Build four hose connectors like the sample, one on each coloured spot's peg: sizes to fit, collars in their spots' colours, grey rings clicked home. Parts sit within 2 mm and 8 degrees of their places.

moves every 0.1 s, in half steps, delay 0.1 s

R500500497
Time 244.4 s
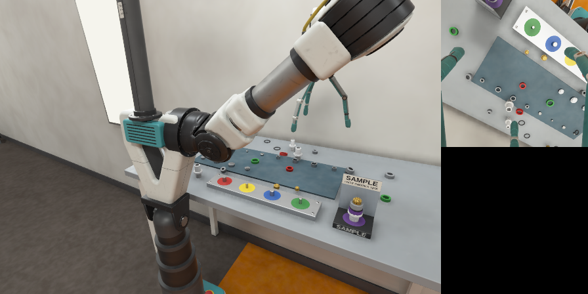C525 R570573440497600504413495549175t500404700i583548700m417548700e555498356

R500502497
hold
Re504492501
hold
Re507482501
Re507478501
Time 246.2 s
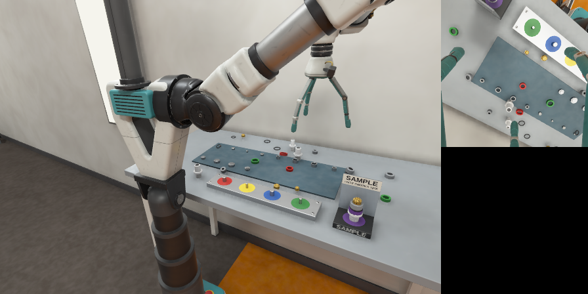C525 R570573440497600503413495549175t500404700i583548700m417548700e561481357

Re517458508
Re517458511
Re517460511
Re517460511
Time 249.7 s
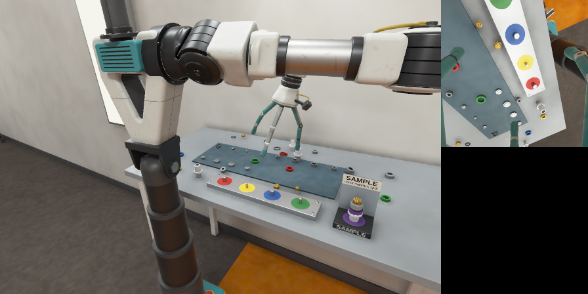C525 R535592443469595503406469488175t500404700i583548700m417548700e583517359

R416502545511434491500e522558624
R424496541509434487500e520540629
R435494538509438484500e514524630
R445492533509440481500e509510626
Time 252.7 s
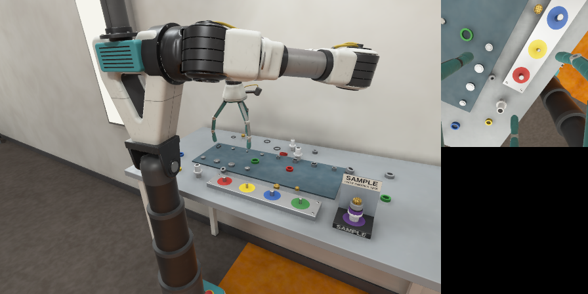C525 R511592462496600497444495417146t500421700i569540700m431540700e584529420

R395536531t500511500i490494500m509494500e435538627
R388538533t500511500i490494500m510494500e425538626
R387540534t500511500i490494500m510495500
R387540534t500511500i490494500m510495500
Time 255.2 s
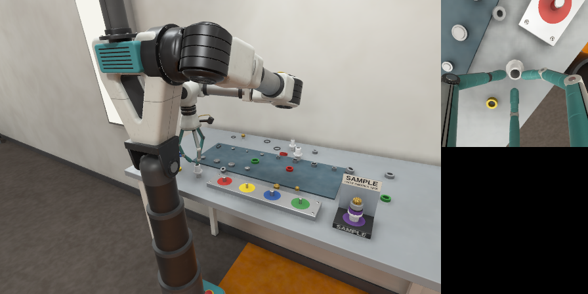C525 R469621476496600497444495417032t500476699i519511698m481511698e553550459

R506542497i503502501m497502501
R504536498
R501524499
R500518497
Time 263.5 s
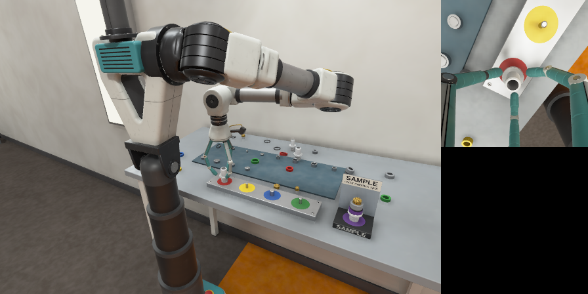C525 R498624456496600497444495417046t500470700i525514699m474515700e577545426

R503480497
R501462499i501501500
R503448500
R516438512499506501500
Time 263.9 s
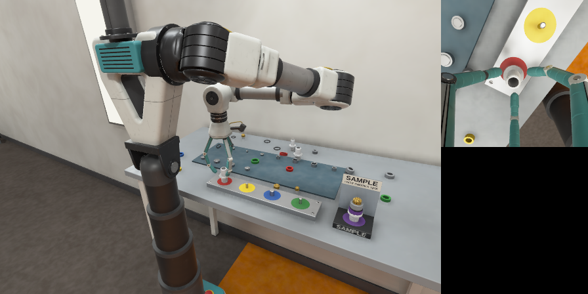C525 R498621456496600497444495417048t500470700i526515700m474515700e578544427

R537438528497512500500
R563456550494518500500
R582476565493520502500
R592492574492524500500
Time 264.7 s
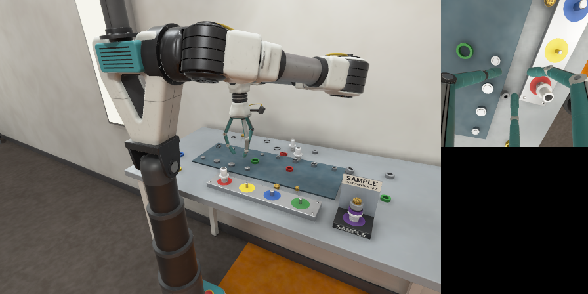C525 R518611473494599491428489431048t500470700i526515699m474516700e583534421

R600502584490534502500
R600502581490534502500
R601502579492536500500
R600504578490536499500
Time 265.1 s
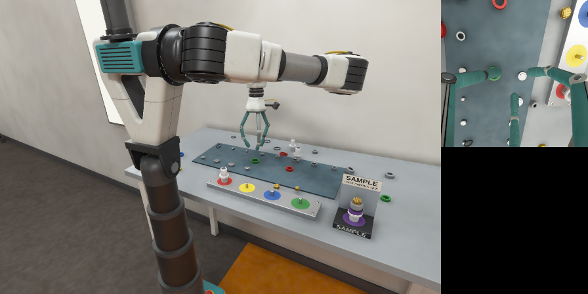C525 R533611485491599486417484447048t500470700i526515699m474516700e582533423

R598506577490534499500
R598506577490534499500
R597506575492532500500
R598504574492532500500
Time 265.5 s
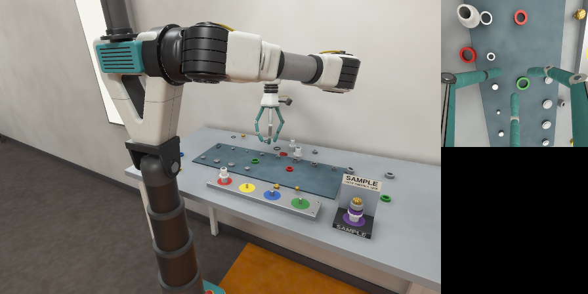C525 R548612498487597482408481465048t500470700i526515699m474516700e580533429

R596506572492530500500
R591518567493528499500
R577532558493526499500
R555546537494522497500
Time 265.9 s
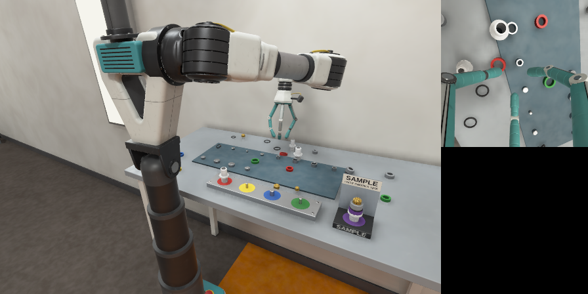C525 R562613509483596479404479482048t500470700i526515699m474516700e576532439

R530554517496520499500
R513548504
R504536498
hold
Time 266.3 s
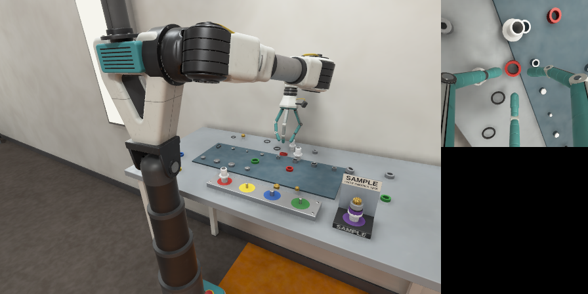C525 R566620513481596478403479492048t500470700i526515699m474516700e571535446

hold
hold
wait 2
R501504496t500501500m501499500
R500508494
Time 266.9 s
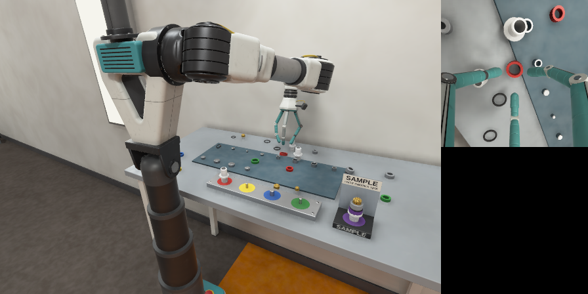C525 R566622513481596478402479493048t500470700i526515699m474516700e570536446

R500516492
R497522489
R497530486
R495536485
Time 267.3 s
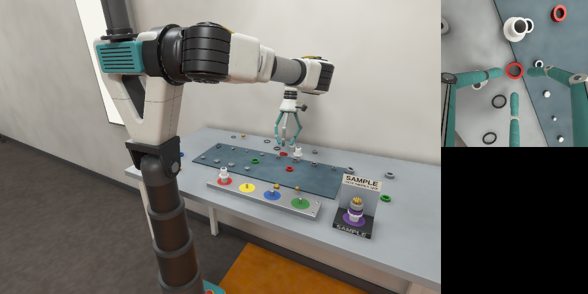C525 R566624512481596478402479493047t500470700i526515699m474515700e570537446

R495540485
R494542486
R494538489
R495532490
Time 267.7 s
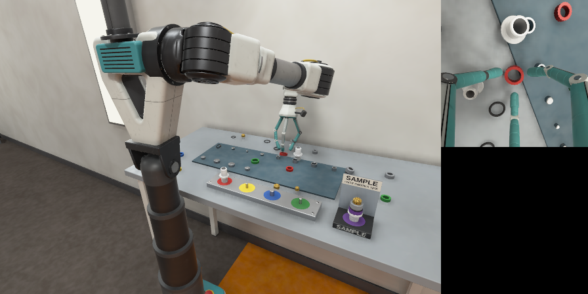C525 R565630510481596478402479493047t500470700i526515699m474515700e570540445

R497524492
R500516492
hold
R501504496
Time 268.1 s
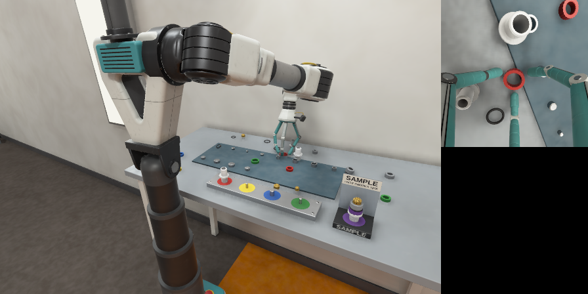C525 R565635510481596478402479493047t500470700i526515699m474515700e569542444

Rt500499500
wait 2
R500506497i499499500
R498508496t500502500i498499500m502499499
Ri496498500m505497499
Rt500509498i489493497m512493497
Rt500516496i481489494m520489494
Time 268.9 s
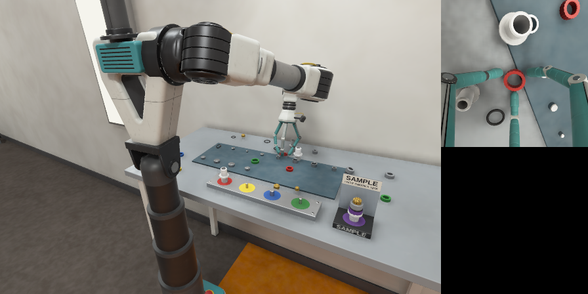C525 R565635509482596478402480493043t500472699i524514699m477514699e569542444

Rt500516496i481489494m519489494
Rt500523493i471484488m528484488
Rt500526492i468481486m532482486
hold
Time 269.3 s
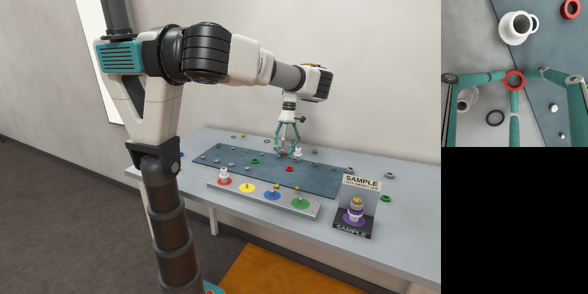C525 R565635509481596478402479493031t500477698i519511698m482510698e569542444

hold
Rt500524492
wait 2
R500494497
R501482499m531484486
R504462501t500521494i473483489m528486489
R503444503t500515496i479487492m521490492
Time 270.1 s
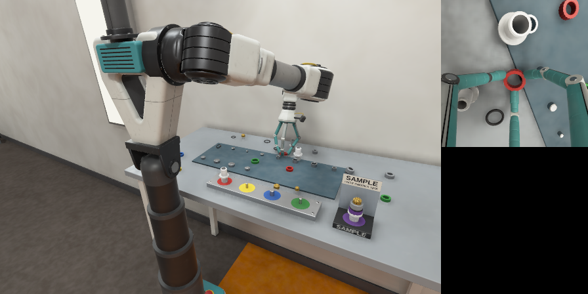C525 R565635509481596478402479493030t500478698i519512698m483510698e569542444

R494426497
R483414489i478487492m521489492
R462414470501500499500
R443424450503500497500
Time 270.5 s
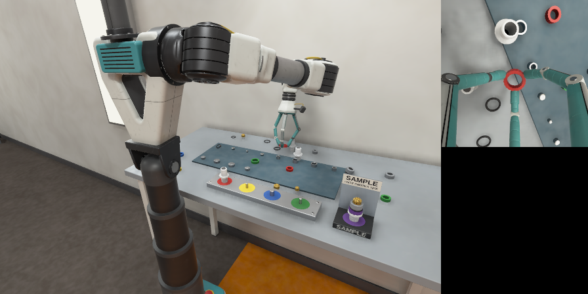C525 R563622509481596478402479493031t500478698i520511698m483510698e572537443

R426436432506500497500
R416450423507500495500t500517495i476486491m523488491
R409468419510500495500t500520494i473485489m526486489
R406482419510500495500t500523493i469483487m529484487
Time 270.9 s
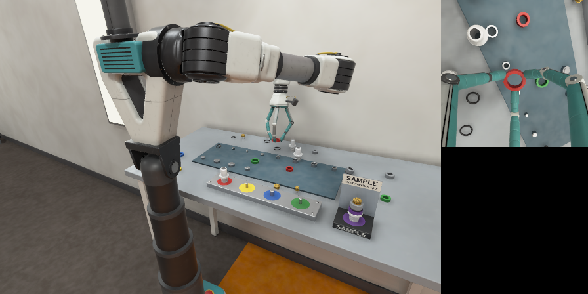C525 R552613500484597482402483492031t500478698i520511698m483510698e579534433

R403492419510500495500t500524492i468482486m531483486e520498448
R402496418511500494500t500520493i472483488m527486488e515498454
R402500415513500495500t500517495i476485490m524488491e512500460
R402500415513500495500t500514496i479487492m521489492
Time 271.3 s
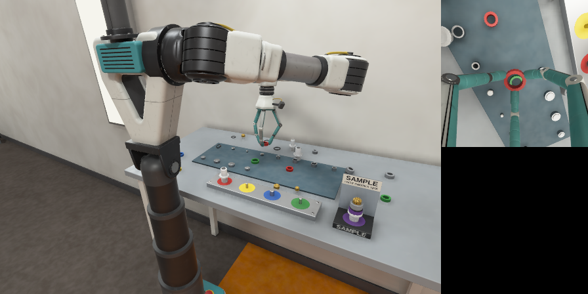C525 R537611488489599489401488491030t500479697i519512698m483511698e582533423

R403500416513500495500i478487492
R403498419511500494500
R403500422510500495500
R403502425510500495500
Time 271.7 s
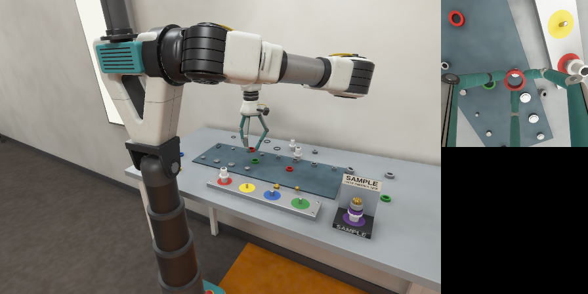C525 R521612476492600496401492490031t500478698i520512698m483511698e584534418

R402500423508500497500
R403500422507500495500
R409500425504500498500
R416504431e476526543
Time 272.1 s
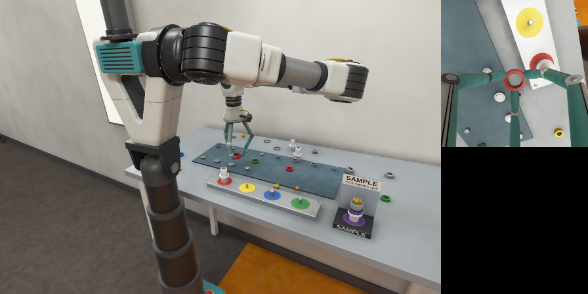C525 R506612464495600500401495490031t500478698i520512698m483511698e582537421

R434512445
R450520457
R472524471
R488522484i477488491m521489492
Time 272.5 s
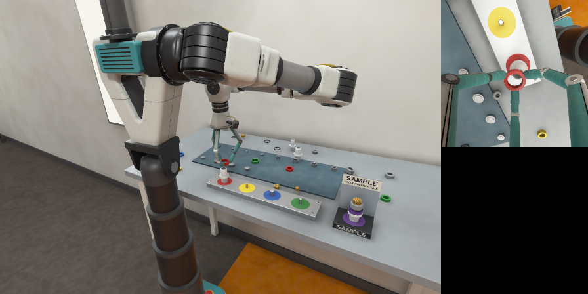C525 R496614456495600501401495490031t500478698i520512698m483511698e579542426

R497516492
hold
hold
hold
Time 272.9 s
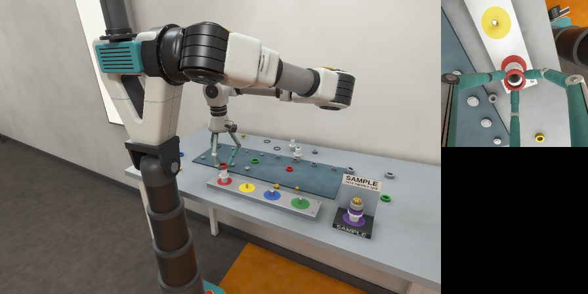C525 R494616455495600501401495490031t500478698i519512698m483511698e578544427

hold
R504502498
R506502497
R506504497
R503506497
R503508497
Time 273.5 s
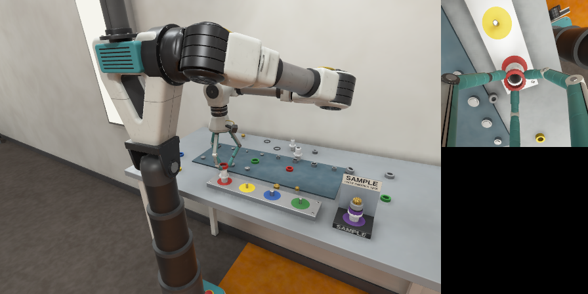C525 R494617455495600501401495490031t500478698i519512698m483511698e578544426

R501508499m522490492
R501510499
R500510497
R501508496
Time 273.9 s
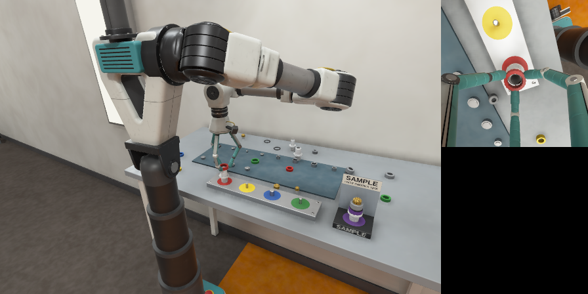C525 R495618455495600501401495490031t500478698i520512698m483511698e578544425

R501506496
hold
hold
hold
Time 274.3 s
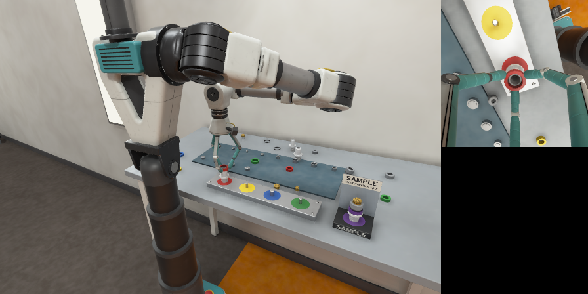C525 R495619455495600501401495490031t500478698i520512698m483511698e578545425

R500504497
R500508497
R499514499
R500520500
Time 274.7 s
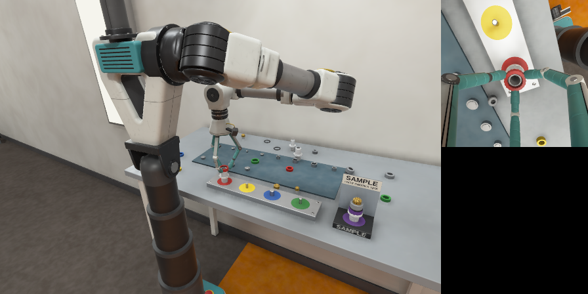C525 R495620455495600501401495490031t500478698i520512698m483511698e578545425

R500522500
R501522499
R500518497
R501516496
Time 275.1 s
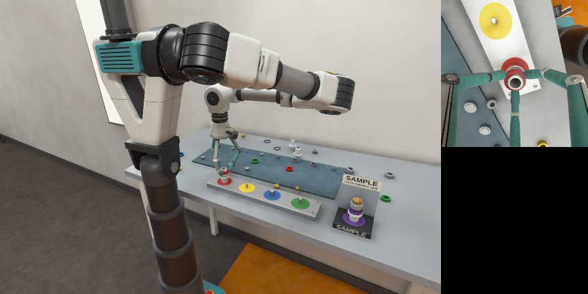C525 R494623455495600501401495490031t500478698i520512698m483511698e577547425

R501512496
R501510496
hold
hold
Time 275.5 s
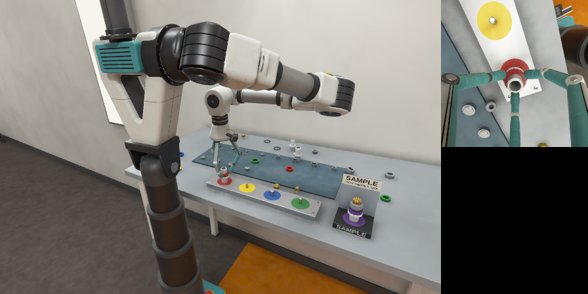C525 R494625455495600501401495490031t500478698i520512698m483511698e577547424

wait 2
Rt500507498i488494496m511495496
R501500499t500499500i500500501m500500501
Ri501500500m499500500
Rt500499500i501501500m499501500
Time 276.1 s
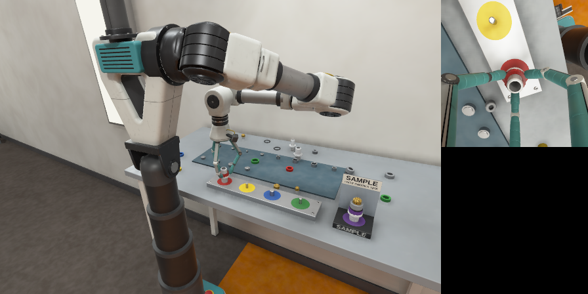C525 R494625455495600501401495490034t500477698i521513699m482512699e577548424

Rt500498500i501501499m499501499
Rt500497500i502501500m498501500
Rt500496500i503501500m497501500
Rm495502500
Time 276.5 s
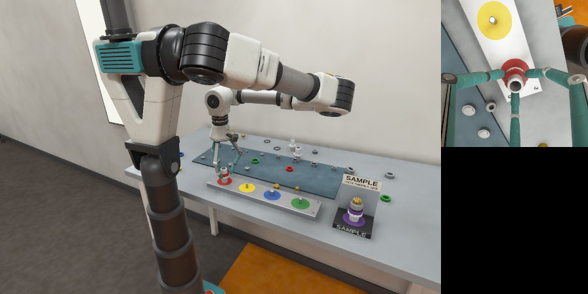C525 R494625455495600501401495490038t500474698i523514698m480513698e577548424

Rt500497501i503501501m495502501
Rt500497501m496502501
Ri502501501m497501501
hold
Rt500499501
hold
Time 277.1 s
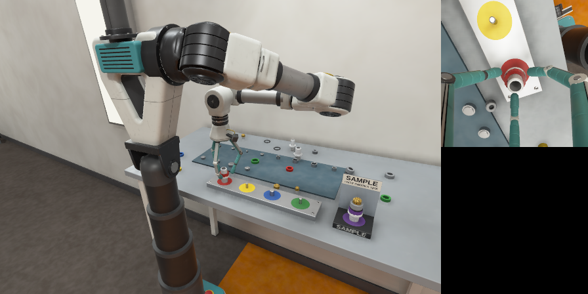C525 R494625455495600501401495490049t500469700i527516700m473515699e577548424

hold
R500492497
R503482497
R503462497
R506448500e506470514
R519434509
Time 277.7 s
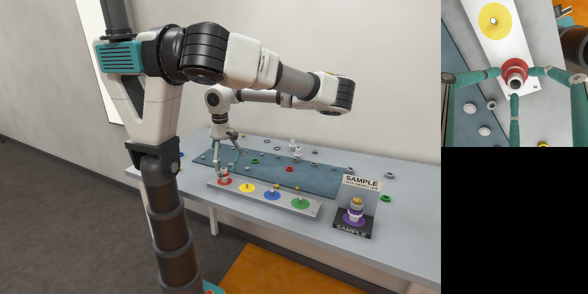C525 R494623455495600501401495490049t500469700i527516700m473515699e577547424

R538432524
R560448544
R579470559t500503500i497498500m502499500
R588486570t500505500i495497500m504498500
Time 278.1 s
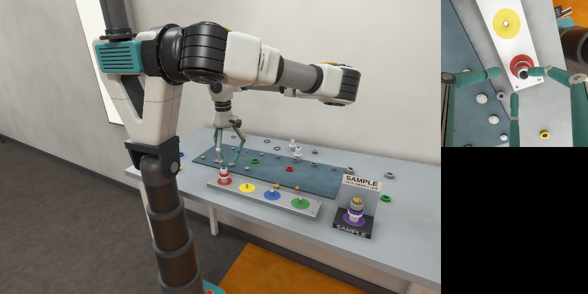C525 R499612458495600501401495490049t500469700i527516700m473515699e580540424

R594494573t500506500
R597498575t500501500i499499500m501500500
R598502577t500506498i492495498m507496498
R596502572t500501500i499499500m502499500e508478491
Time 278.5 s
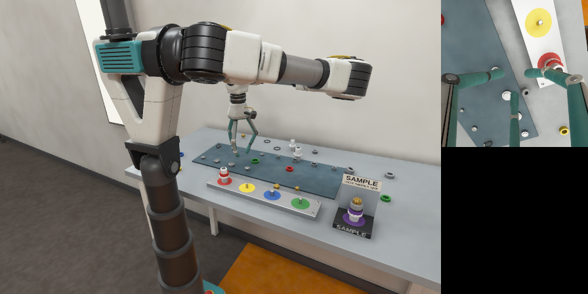C525 R514610470495600500401495490039t500474700i522513700m477514699e583535418

R596500572t500504499i496498499m504498499
R595500574t500498501i503502501m498501501
R595502574
R598500574
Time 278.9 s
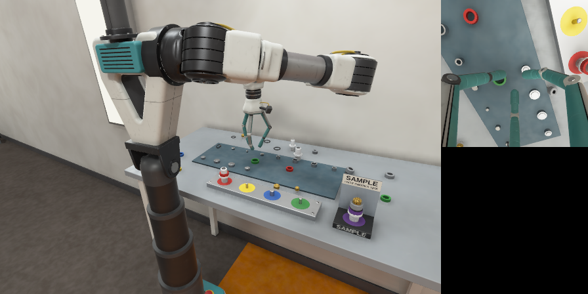C525 R529611482494600500401495490032t500477699i518511699m480512699e584532417

R598498574
R598498574
R597500575
R595502574
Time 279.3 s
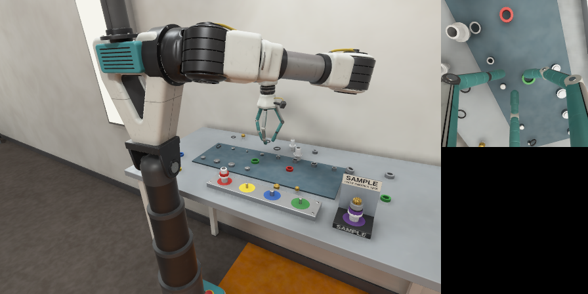C525 R544611495494600500401494490036t500475700i521512700m479512699e584531419

R594502575
R594502575
R594504573
R589508568
